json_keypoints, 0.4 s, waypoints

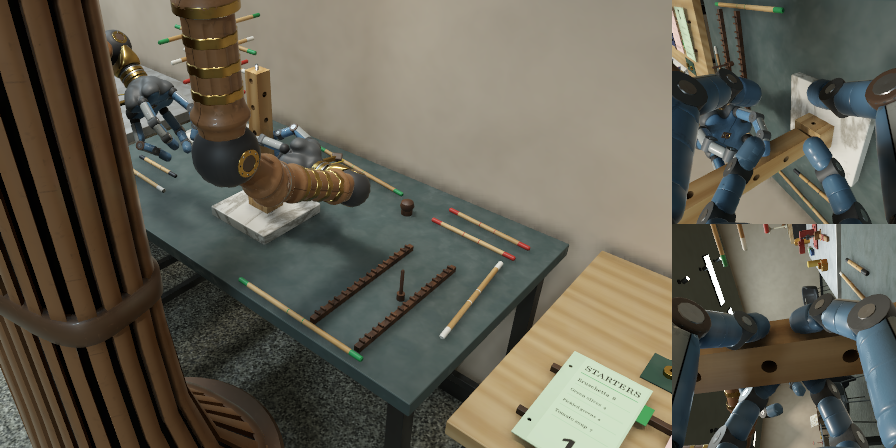R 479 11 958, 17 99 0, -80 14 -58, 43, tips 0 -30 176, 29 -9 175, -1 32 176, -29 14 174. L 339 150 986, -13 -76 -64, -62 57 -54, 60, tips 0 40 179, 40 0 179, 0 -39 179, -40 0 179. Camera -573 -857 1657, 70 44 -56, 53 -84 1
{"right": {"points": [458.1, -107.5, 957.4, 503.8, 6.3, 976.2, 453.4, 15.2, 939.7], "thumb": [0.0, -30.1, 175.9], "index": [29.0, -8.8, 175.0], "middle": [-1.5, 32.3, 176.0], "ring": [-28.8, 13.6, 174.3]}, "left": {"points": [354.3, 241.0, 1062.7, 314.1, 173.1, 963.9, 363.5, 127.7, 1007.2], "thumb": [0.0, 40.1, 178.6], "index": [39.5, 0.0, 178.9], "middle": [0.0, -39.4, 178.7], "ring": [-39.7, 0.0, 178.7]}}

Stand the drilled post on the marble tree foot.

{"right": {"points": [458.1, -107.5, 950.0, 497.8, 7.3, 964.4, 459.4, 14.1, 936.4], "thumb": [-3.0, -5.2, 161.1], "index": [-1.9, 20.1, 154.0], "middle": [18.7, -2.7, 151.9], "ring": [-1.7, -20.4, 156.3]}, "left": {"points": [354.2, 241.0, 1062.7, 313.9, 173.2, 963.8, 363.6, 127.6, 1007.4], "thumb": [0.0, 40.0, 178.6], "index": [40.2, 0.0, 178.6], "middle": [0.0, -39.4, 178.8], "ring": [-39.4, 0.0, 178.8]}}
